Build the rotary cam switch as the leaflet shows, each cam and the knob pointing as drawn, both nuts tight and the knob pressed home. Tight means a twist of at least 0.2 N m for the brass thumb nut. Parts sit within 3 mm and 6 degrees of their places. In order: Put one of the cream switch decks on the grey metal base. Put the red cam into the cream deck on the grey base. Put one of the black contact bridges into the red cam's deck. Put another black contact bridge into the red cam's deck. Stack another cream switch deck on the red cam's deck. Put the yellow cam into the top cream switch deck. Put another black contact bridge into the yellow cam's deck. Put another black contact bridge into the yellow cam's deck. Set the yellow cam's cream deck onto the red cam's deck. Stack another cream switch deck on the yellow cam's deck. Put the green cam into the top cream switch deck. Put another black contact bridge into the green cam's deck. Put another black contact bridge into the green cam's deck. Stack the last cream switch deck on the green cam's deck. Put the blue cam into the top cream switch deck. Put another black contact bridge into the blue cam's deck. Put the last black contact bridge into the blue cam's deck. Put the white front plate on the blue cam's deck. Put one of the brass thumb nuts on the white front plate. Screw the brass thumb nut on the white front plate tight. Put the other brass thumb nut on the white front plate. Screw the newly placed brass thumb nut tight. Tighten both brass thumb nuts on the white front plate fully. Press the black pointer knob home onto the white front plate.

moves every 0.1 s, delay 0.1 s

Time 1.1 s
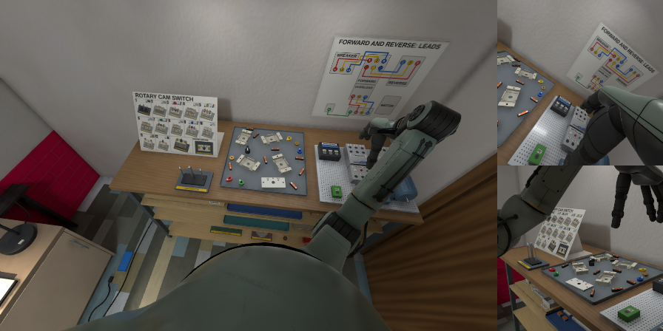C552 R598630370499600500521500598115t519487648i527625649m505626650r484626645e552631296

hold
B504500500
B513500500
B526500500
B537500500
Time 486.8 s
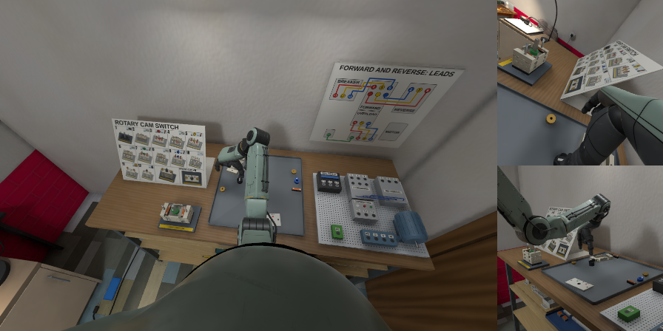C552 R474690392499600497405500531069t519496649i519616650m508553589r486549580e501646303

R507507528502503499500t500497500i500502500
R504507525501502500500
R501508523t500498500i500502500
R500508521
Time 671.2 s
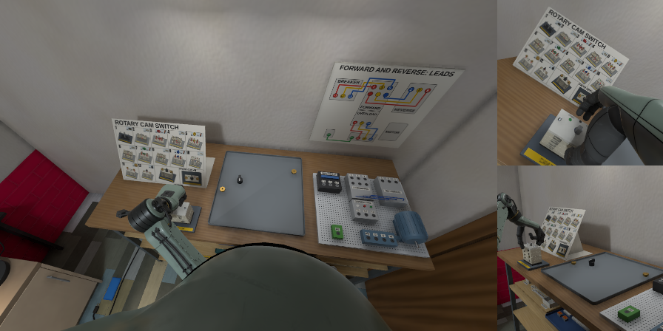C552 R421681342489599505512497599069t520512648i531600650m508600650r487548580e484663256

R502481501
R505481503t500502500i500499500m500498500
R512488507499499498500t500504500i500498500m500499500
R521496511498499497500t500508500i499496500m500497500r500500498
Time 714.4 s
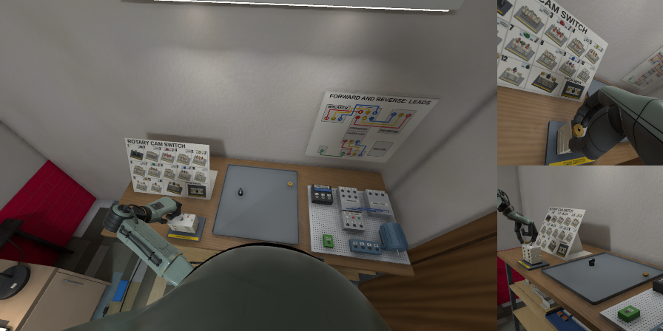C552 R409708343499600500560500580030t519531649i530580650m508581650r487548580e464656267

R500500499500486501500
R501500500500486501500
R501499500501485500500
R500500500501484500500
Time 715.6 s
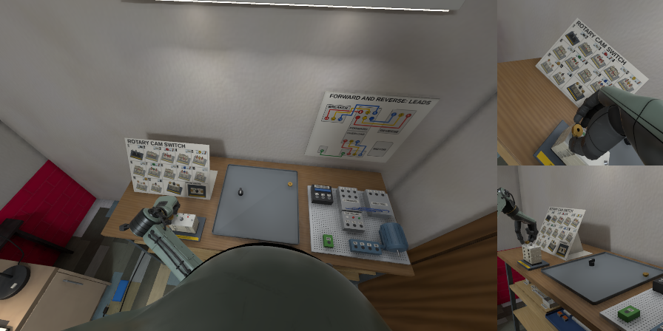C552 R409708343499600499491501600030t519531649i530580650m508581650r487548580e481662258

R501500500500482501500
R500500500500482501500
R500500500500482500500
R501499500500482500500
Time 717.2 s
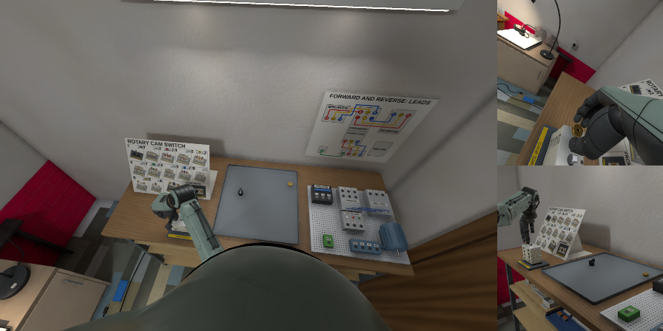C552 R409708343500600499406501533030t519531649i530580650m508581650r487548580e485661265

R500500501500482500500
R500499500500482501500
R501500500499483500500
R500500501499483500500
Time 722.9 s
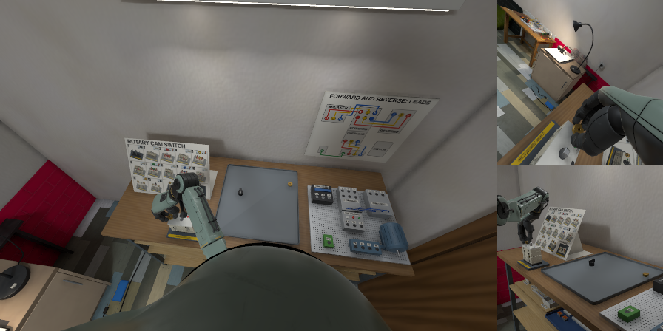C552 R409708343500600499400500498015t519540649i531573650m508574649r486552568e481659274

R500500499501517500500
R500499499501517500500
R500499499500517500500
R500500499500517500500
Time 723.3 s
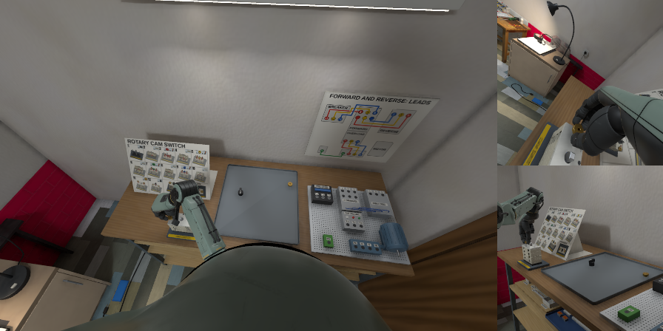C552 R409709343500600499403500525015t519540649i531573650m508574649r486552568e484661267

R500500499500518500500
R500499499500518500500
R499500499501517500500
R499500499501517499500
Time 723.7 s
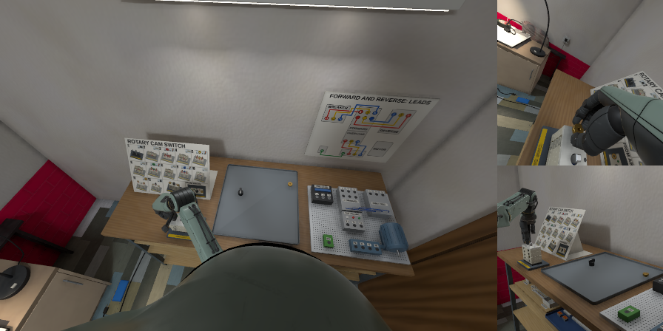C552 R409709343499600498415500553015t519540649i531573650m508574649r486552568e486662260

R499499499500518499500
R499500499500518500500t504515495i498491497
R499500499501518500500
R499499499500517500500
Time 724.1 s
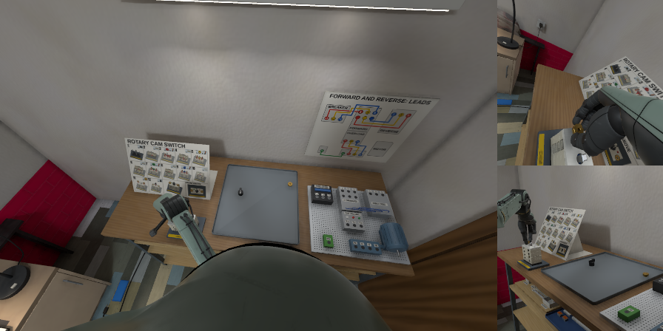C552 R409709343499600499433500574015t519539648i531573650m508574649r486552568e487663257

R499499499500517500500
R499500499500518499500
R499499499500518499500
R499499499500518500500
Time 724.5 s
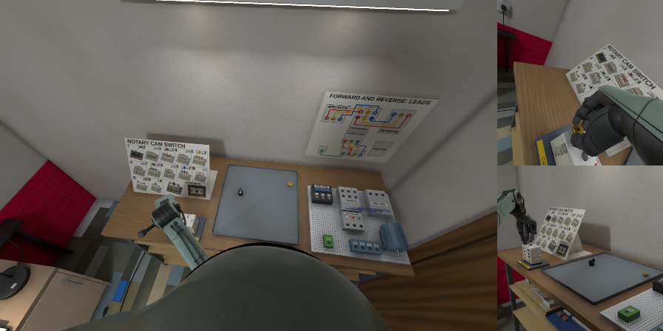C552 R409709343499600499452500588015t519540648i531573650m508574649r486552568e486663256

R499499499500517500500
R499499499500517499500
R499499499500517499500
R498499499500517499500
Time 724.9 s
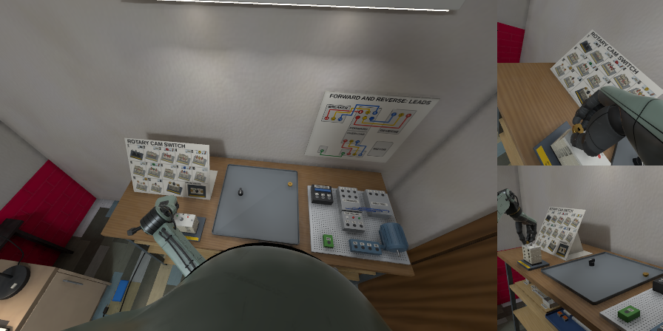C552 R409709343498600499477500597015t519540648i531573650m508574649r486552568e484663256

R498499499500517499500
R499499499500517500500
R499499499500517500500
R499499500499517499500
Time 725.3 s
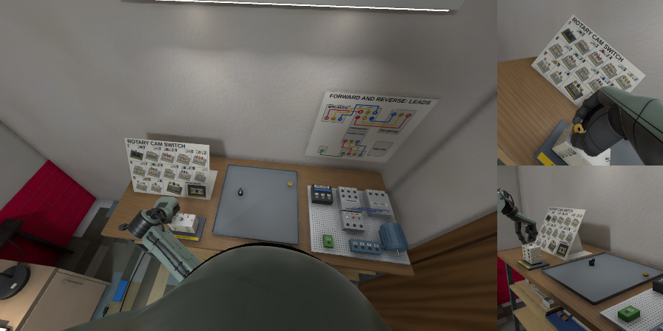C552 R409709343498600500504500600015t519540648i531573650m508574649r486552568e480662258

R498499500499517499500
R498499500500516499500
R499499500500516499500
R499499500499516500500
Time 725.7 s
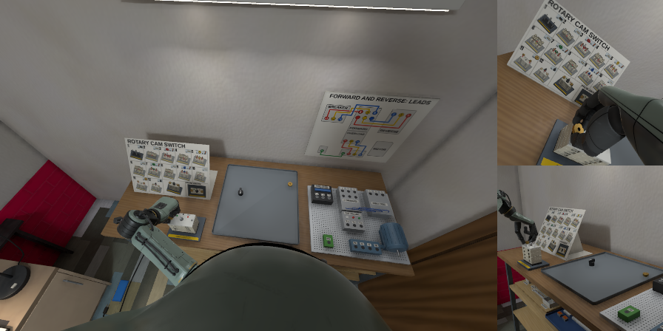C552 R409709343499600501529500596015t519540648i531573650m508574649r486552568e474660261

R499499500499515500500
R499499500500515499500
R499499500500515499500
R499499501499515500500
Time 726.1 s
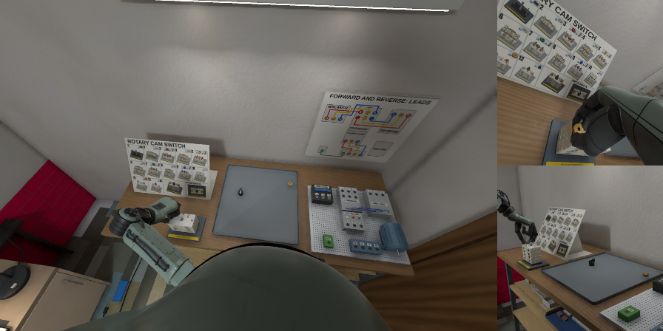C552 R409709343499600501551500586015t520540648i531574650m508574649r486552568e468658265

R499499501499515500500
R499499500500514500500
R499499500500514500500
R499499500499514499500
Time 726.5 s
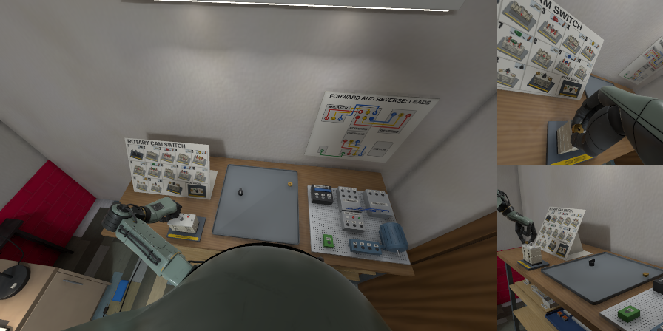C552 R409709343499600501569500572015t520540648i531573650m508574649r486552568e462655268

R499499501499513499500
R499499501500512500500
R499499500500512500500
R499499500499512500500
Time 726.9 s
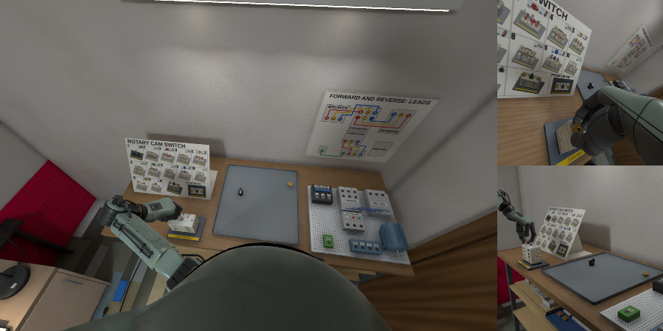C552 R409709343499600501582500557015t519540648i531573650m508574649r486552568e456651272

R499499501499512500500t503514496i498489496
R499499501500511500500
R499499500500506500500
hold
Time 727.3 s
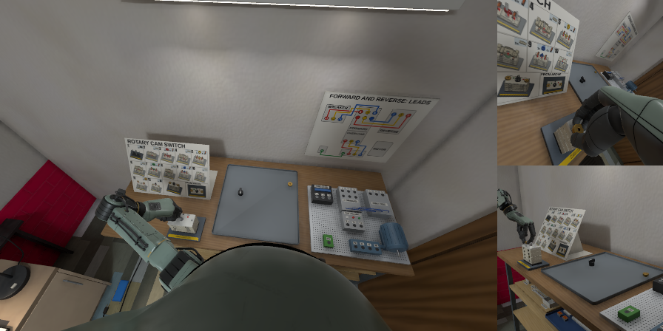C552 R409709343500600501591500541015t519540648i531573650m508574649r486552568e452648276

hold
Rt501507499i499495499m500497499
Rt500501500i500500501m500499500
Rt500499500i500501500m500501500
hold
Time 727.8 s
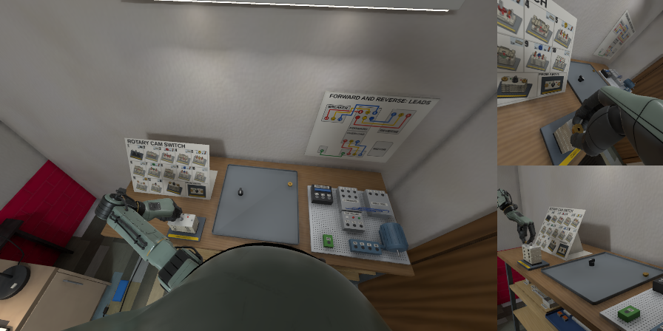C552 R409708343500600501592500540016t519539649i532574650m508574650r486552568e452648277

Rt500499499i500500499m500501499
Rt500499500i500501500
Rt500495500i500504500m500505500r500500501
Rt500494500i499506499m500506500r500498505
Rm501506500r500497508
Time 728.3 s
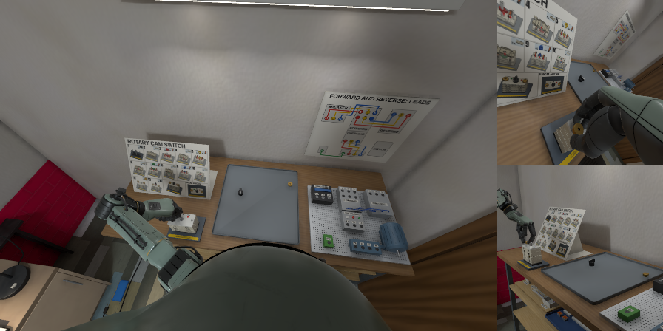C552 R409708343499600501592500540024t519535648i532578650m508579649r486552568e452648277

Ri499502500m500502500r500497508
R501500500500498500500m500499501r500499506
R501500500500493500500r500500504
R501500500500489500500m500499500r500500503
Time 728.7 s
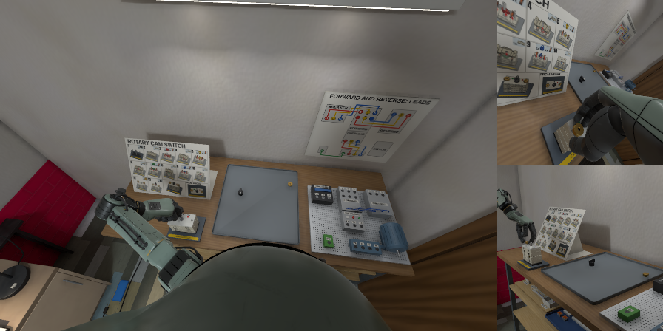C552 R409708343499600501591500542030t519532648i531581650m508582650r487548577e452648276

R501500499500488500500
R500499499500488500500
R501500499500487500500
R500500500500486500500
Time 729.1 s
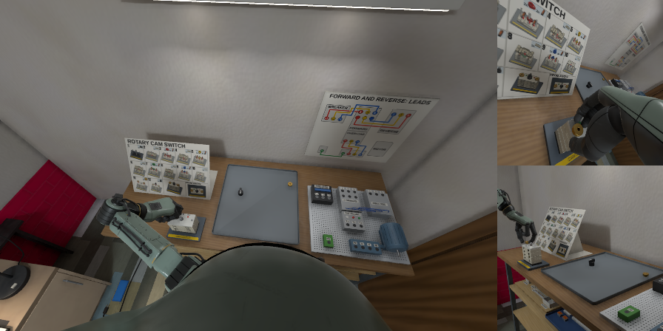C552 R409708343499600501581500559030t519532648i531581650m508581650r487548580e456651273

R501500500500487500500
R500500500500486500500
R501500499500486500500
R500500499501486501500
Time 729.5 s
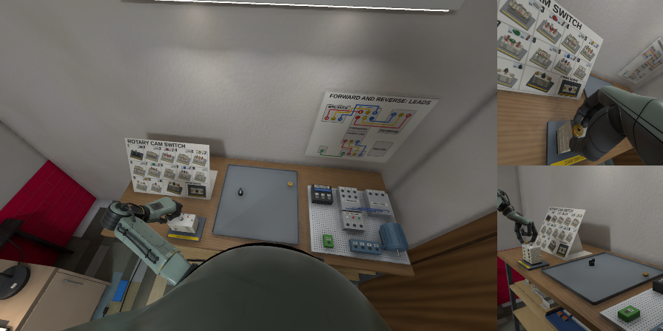C552 R409708343500600500566500575030t519532648i531581650m508581650r487548580e461654269

R501500499500485501500
R501500499500484500500
R500500500500485500500
R501500500500485500500
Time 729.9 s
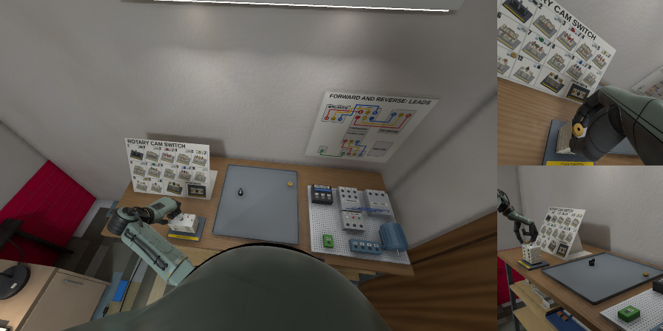C552 R409708343499600500545501589030t519532648i531581650m508581650r487548580e469658264

R501499500501484501500
R501500500500484501500
R501500500500483500500
R500500500500483500500
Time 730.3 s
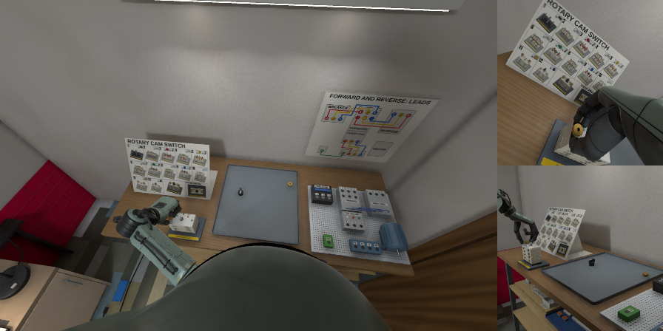C552 R409708343499600499524501597030t519532648i531581650m508581650r487548580e474660262

R501500500500484500500
R500499500500483501500
R500500499500483501500
R501500500501483501500
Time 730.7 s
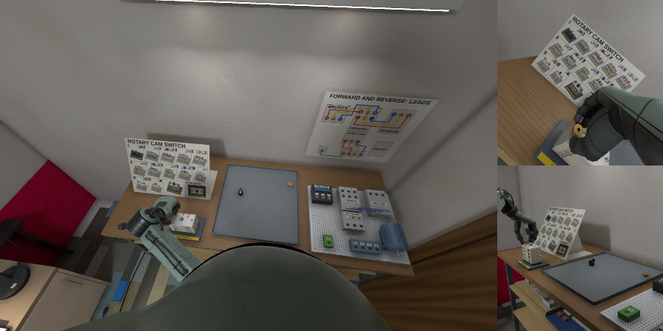C552 R409708343499600499497501600030t519532648i531581650m508581650r487548580e479662259

R501500500500483500500
R501500500500482500500
R500500500500482501500
R501500500500482501500
